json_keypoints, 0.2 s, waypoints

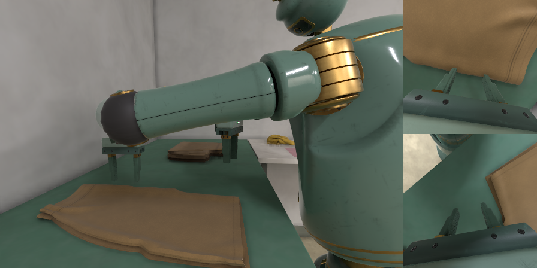R 358 35 103, 0 0 -100, -9 100 0, 50. L 610 224 52, -1 -1 -100, 91 42 -2, 60. Base. Camera 74 649 259, 53 -84 -12, -85 -53 -1
{"right": {"points": [357.9, 34.6, 223.4, 361.3, -0.4, 103.4, 355.3, 69.4, 103.3]}, "left": {"points": [612.0, 224.4, 171.5, 646.7, 240.6, 50.9, 573.9, 206.8, 52.2]}, "base": [0.0, 0.0, 0.000]}

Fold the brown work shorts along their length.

{"right": {"points": [357.9, 34.3, 223.3, 361.3, -0.5, 103.3, 355.3, 69.2, 103.3]}, "left": {"points": [644.7, 237.3, 168.6, 680.4, 253.9, 48.3, 607.6, 220.1, 48.9]}}
